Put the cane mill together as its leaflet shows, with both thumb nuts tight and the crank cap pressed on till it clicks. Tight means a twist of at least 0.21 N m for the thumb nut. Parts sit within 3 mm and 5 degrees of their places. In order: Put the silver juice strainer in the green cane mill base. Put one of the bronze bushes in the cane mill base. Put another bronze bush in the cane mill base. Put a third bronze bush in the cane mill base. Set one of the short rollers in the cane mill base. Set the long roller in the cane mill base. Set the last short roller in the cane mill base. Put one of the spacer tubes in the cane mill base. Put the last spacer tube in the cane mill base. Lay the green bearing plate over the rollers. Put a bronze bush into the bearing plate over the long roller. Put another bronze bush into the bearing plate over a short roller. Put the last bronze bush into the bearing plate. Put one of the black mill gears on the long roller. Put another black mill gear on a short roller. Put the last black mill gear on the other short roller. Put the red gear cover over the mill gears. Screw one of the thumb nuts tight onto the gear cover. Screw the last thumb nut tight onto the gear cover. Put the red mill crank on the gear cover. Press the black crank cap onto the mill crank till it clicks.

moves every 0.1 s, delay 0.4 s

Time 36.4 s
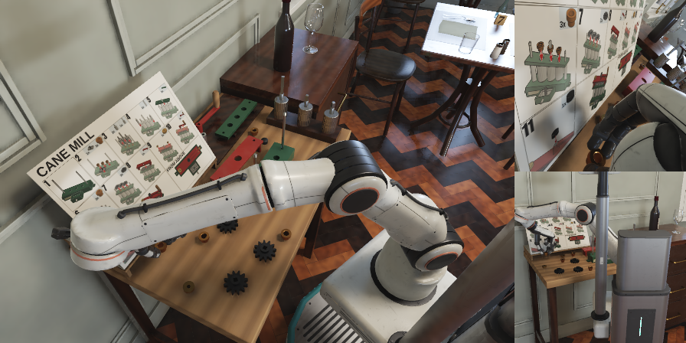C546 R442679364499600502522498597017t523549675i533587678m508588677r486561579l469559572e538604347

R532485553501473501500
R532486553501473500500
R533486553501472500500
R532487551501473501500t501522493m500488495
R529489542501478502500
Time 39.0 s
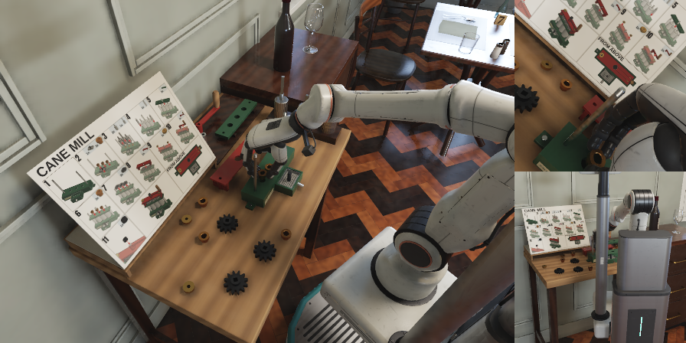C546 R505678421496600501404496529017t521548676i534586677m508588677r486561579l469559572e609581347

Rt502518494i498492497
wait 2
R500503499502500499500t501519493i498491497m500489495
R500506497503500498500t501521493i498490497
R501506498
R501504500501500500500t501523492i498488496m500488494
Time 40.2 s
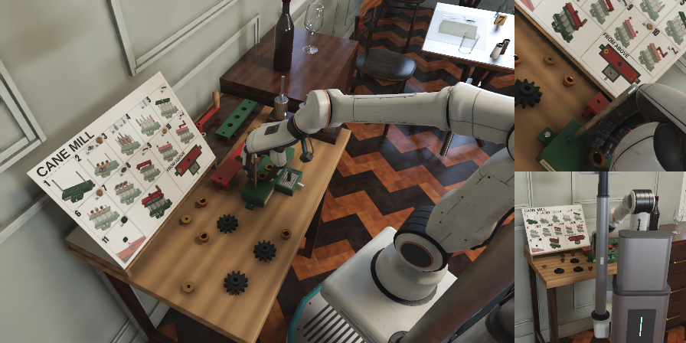C546 R505681420498600504404497529017t522548675i533587677m509587677r486561579l469559572e610581348

Rt500506498i500497499m500496498
Rt500499500i500501500m501500500
Rt500498500m501501500
Rt500498500i499502500m500502500
Rt500498500i500502500m500502500
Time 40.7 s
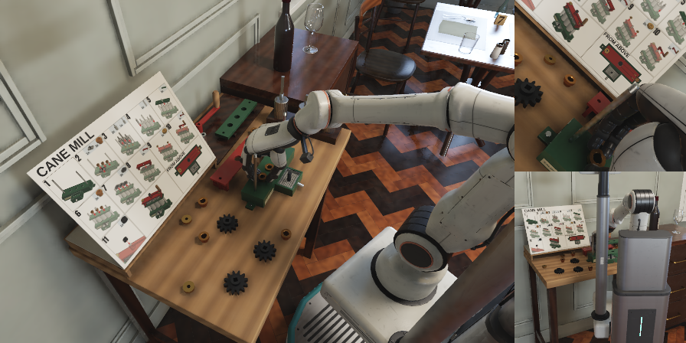C546 R505681420498600504404497529017t522548675i533587677m508587677r486561579l469559572e610581348

R500498500t500493501i500506500m500506500r500499502l500499502
R500489500t499489501i500508500m500508500r500496504l501496504
R499477497500499500500t499490501i500506500m500506500r500498509l501497507
R494463488500497500500t499495500r500499506l501499505
R488455477500496500500t500499500r500500504l501500503
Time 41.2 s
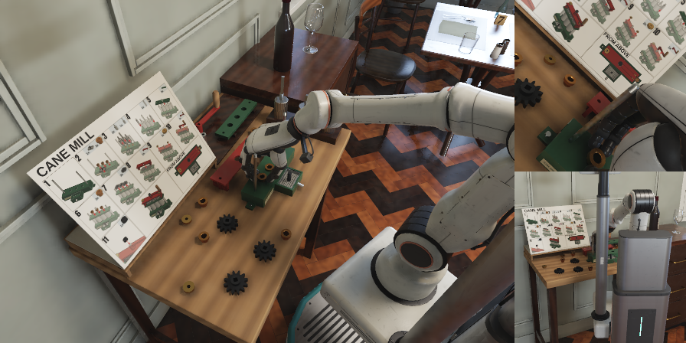C546 R505681420498600504404497529023t522546675i533590677m509591677r486561579l469559572e610581348

R484457469499494500500r500500503l501500502
R480466464499492500500i501500501m500500501l500500502
R476483464499491500500r500500503l500500502
R473501465498490500500r500500503l500500503
R467518465497489500500r500500503
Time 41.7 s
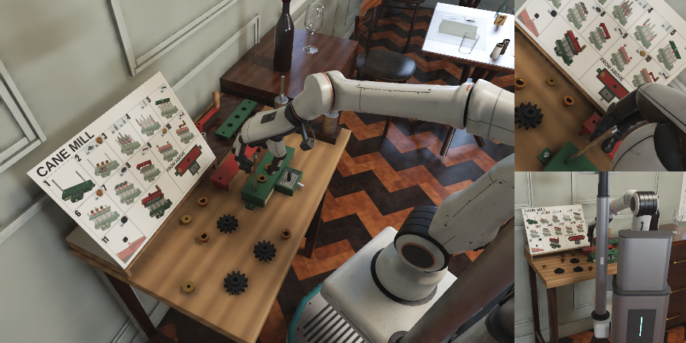C546 R501664413497600505403496524040t521536676i533597677m509597677r486558588l470556579e615582345

R462528466498488501500r500500503l501500503
R461532466498488501500
R461532465498488501500
R465530468498490502500
R471528474498491502500
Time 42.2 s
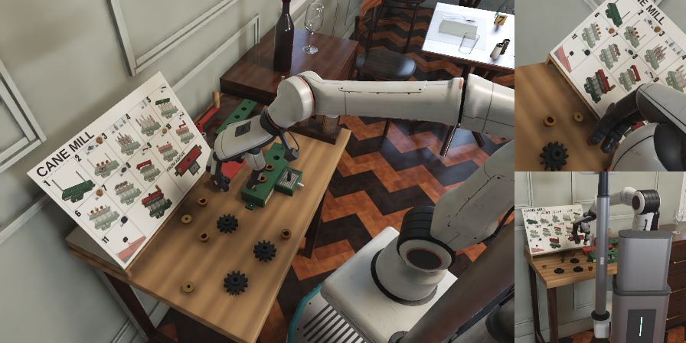C546 R486662394498600503400498506040t521536676i534597678m509598678r486558593l469555583e613581351

R482524483498494502500
R491519492
R498510497
hold
R501500500500500501500
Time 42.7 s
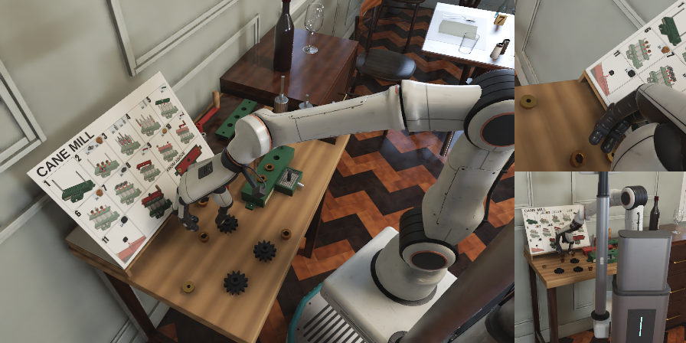C546 R467678378499600501401499486040t521536676i534597678m509598678r486558594l470555585e594579360

hold
hold
R501507501
R501515501
R501518501
R501514500
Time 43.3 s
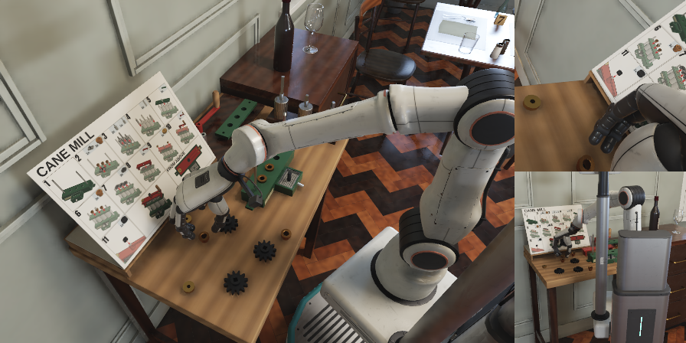C546 R465682376497600500401497486040t521536676i534597678m509598678r486558594l470555585e591580361

R502508500
hold
hold
hold
hold
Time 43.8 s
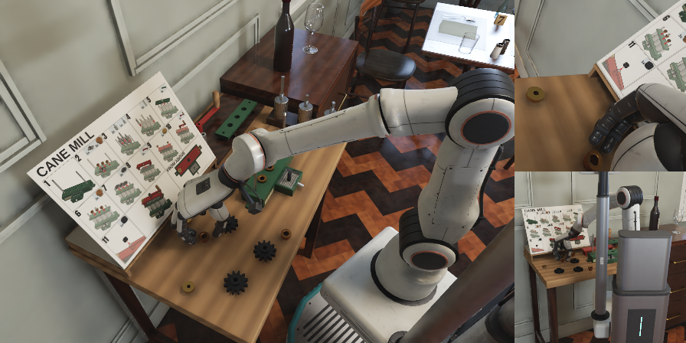C546 R465689376498600500401498486040t521536676i534597678m509598678r486558594l470555585e588580361

Rt500502501i500496500m500496500
Rt500507501i500490500m500491500
Rt500511500i500494500m500489500
Rt500506500i500493500m500494500
Ri500498499m500499499
Rt500506498i499494499m500497498r500500498l500500499
R501499500t501512496i499493498m499494497r500500496l500500496
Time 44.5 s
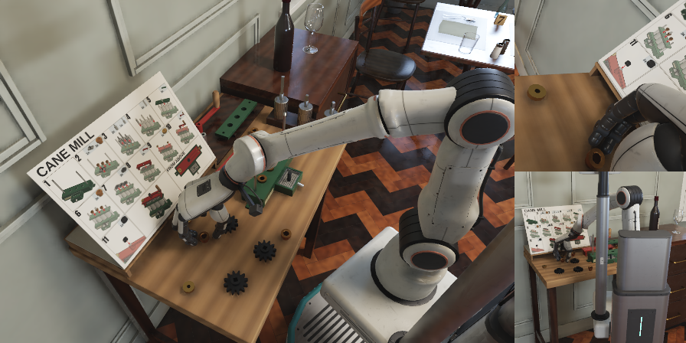C546 R465690376497600500401497486034t522538677i534593679m509594678r486558594l470555585e587580362

Rt501509498i499495499m500496499l501500496
Rt501509497i499494498m500495498r500500496l501501496
Rt501511497i499493498m500495498r499500496l501501496
Rr499500496
R501498500t501512497i499493498m499494498r500501496l500501497
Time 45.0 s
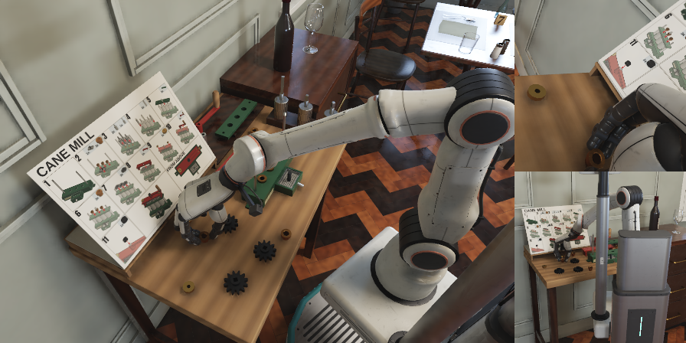C546 R465690376497600500401497486019t522546676i534587678m509587677r486558592l470555583e587580362

Rt501513497r500501496l500501497
R501497500
R501496501t501512497i498493498r500501496l500501497
R501494501
R501492500t500510497i499494498m500496498r500501497l500501498
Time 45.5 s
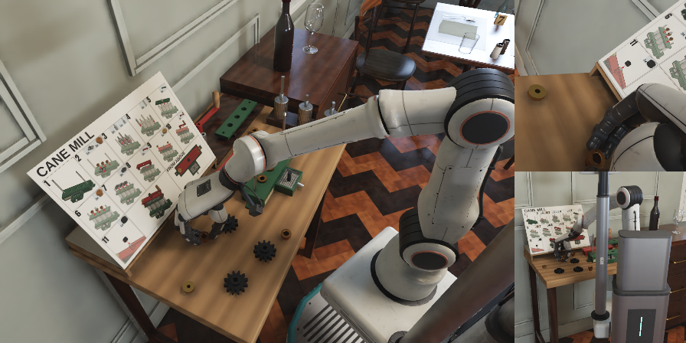C546 R465690376497600500401497486018t522546676i534586678m509586677r486557586l470557577e588580361

R501490501500499500500t500509498m500496499r499502498l500501498
R503487509500498500500t500508498l500501499
R506484520500497500500i499495499r499502499
R510484535499495500500m500497499
R513485548499493500500
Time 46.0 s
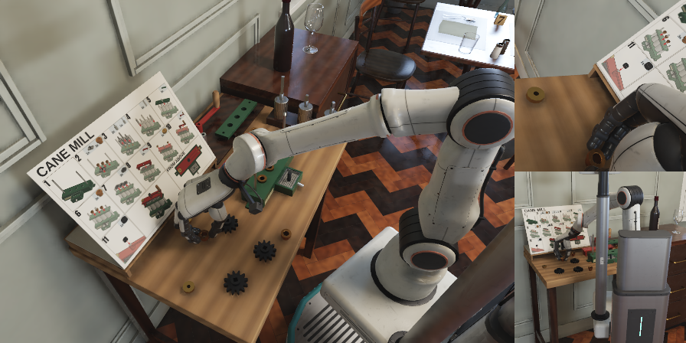C546 R466688376497600500401497486018t522546676i534586678m508586677r486559581l469558573e589580361

R516486556500492500500
R518486557500492500500t501508498
R523487556500492500500t501507498
R530490554500492499500i499496499
R537493549500493499500t501506499
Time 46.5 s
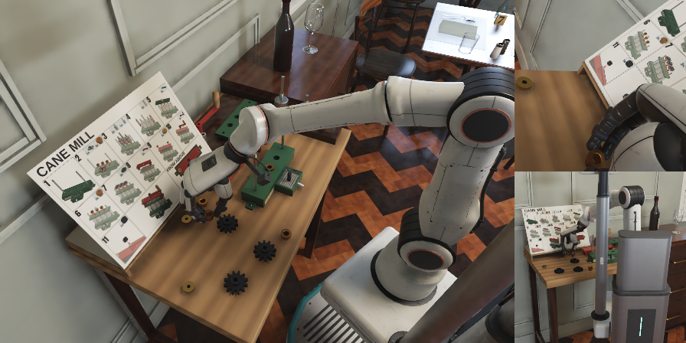C546 R469680390497600499403497478019t521546677i534586678m508586678r485561580l469559572e589580363

R542496546500494499500
R547498542500495499500t500507498
R549499539500495498500t500506498
R549500535500495498500t500505498i499497499m500498499
R546501532500495498500r500500501l501499501
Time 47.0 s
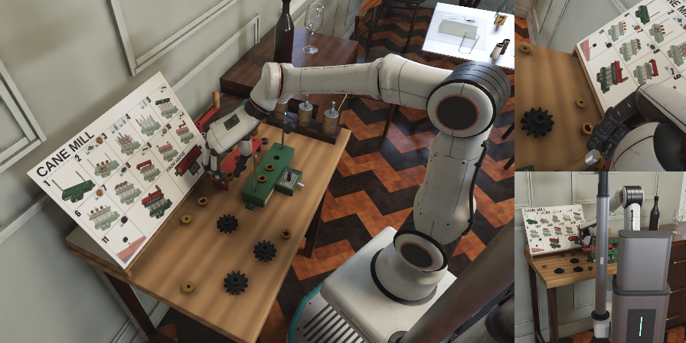C546 R483674419495600499407495464019t521545676i534586678m508586678r485561580l469559572e586581369

R539502527500496498500t501508498i499496498
R528505520500497498500t501512497i499494498m500496498
R516510511t501514497i499493498m500494498r500500499l500501500
R507512504t501516495i499492497m500493497
R502508500i499491497r500501499l500501499
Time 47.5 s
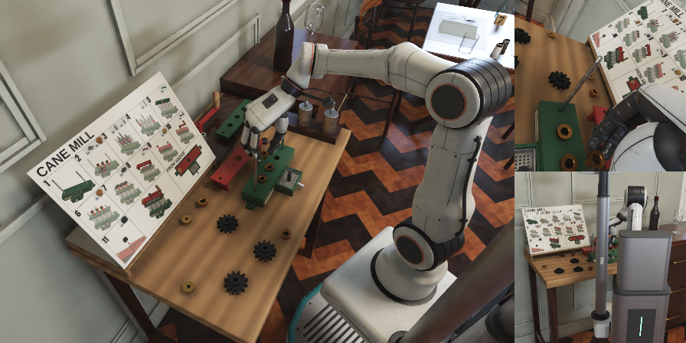C546 R508674439495600499411495455020t521545676i533586678m508586677r485561580l469559572e589581375

Rt501514496i499492497
R501500500t501513497i499493498m500494498
hold
R501500499
R501503498
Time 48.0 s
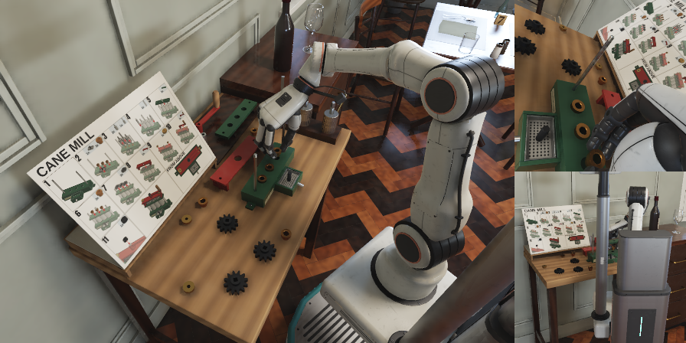C546 R516678445496600499412496453018t521546676i534586678m509586677r486561580l468560573e588582379

R500506498501500500500t501511497i498494498m500495498
R500507499t501509497
R501505500t501508498i499495499m500496498
hold
Rt501510497i499494498m500495498
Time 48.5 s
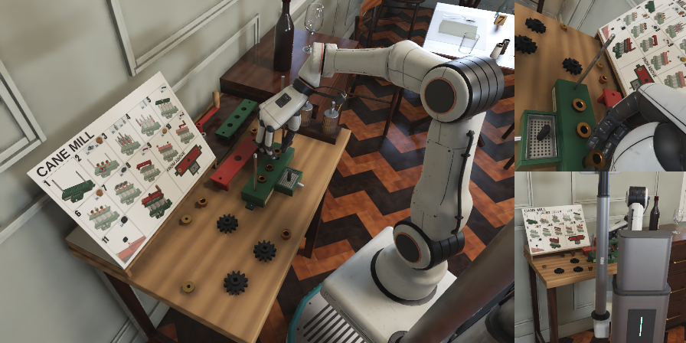C546 R516679445497600499412496453018t521546676i534586678m509586678r486561580l468560572e588582379

Rt501511497i499493498
Rt501510497
R501501499t501508498i499495498m500496498
Rt500503499i499498499m500499499
Rt500499500i500501500m500501500
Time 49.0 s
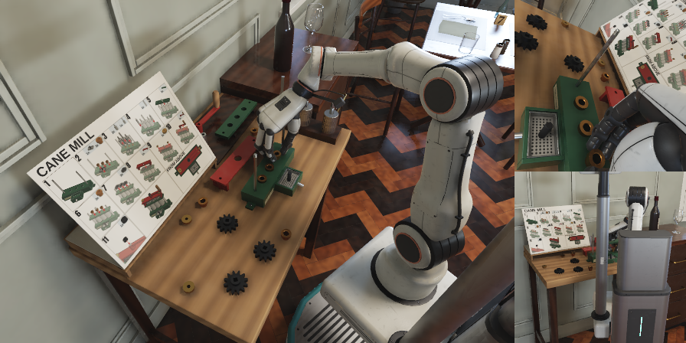C546 R516681445497600500412497453019t521546676i534586678m509586677r486561580l468560572e588582379

Rt500499500i500502500m500501500
R501501500t500498500i500502500m500502500
Rt500497500i500502500m500502500
R501499500t500493500i500506500m500506500r500499502l500499502
R502489500t500488501i500509500m500509500r500500505l500500504
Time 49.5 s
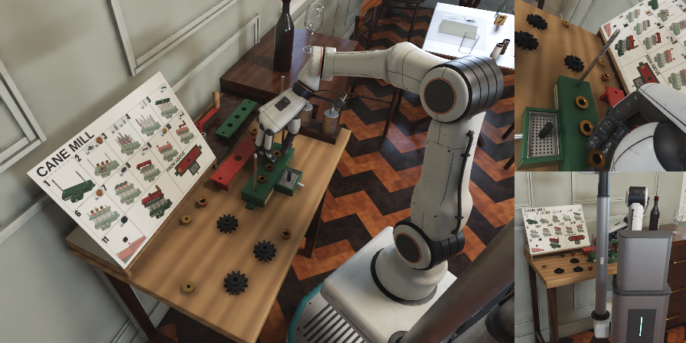C546 R516681445497600500412497453020t521545676i534587678m509587677r486561580l468560572e588582379

R503475501t501488501i500507500m500507500r500497508l501498505
R506458506500502500500t500496500r500499504l502497508
R510446512500504500500t500501500r500496506l501498505
R511439518500505499500r500497505l500500504
R510441522500506499500l500500502
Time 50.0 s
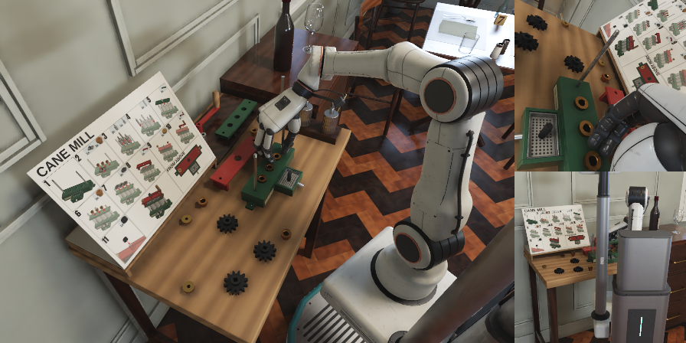C546 R516679445497600500412497452033t521539676i534594678m509594678r486561582l468559574e588582378

R510452527499507499500r500500503l500500502
R512466531499506499500r500501502
R518484540500506498500r500501502l501499501
R524500547500506498500l501499501
R530512551500506499500l501499501
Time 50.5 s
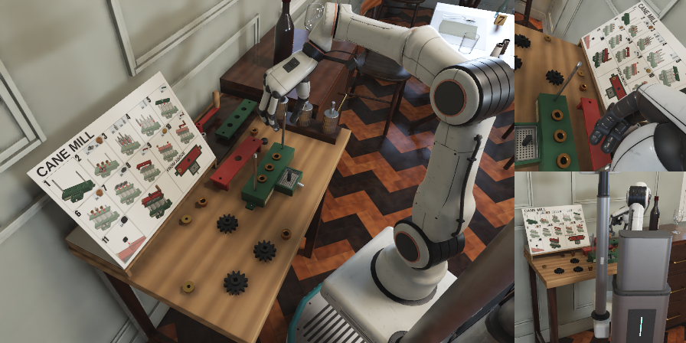C546 R521651452497600501409497459040t521535676i534597678m509597678r486556591l469557582e591581376

R531519552500506499500
R529520548501506499500
R525520540501505499500
R517518526501503499500
R509516512
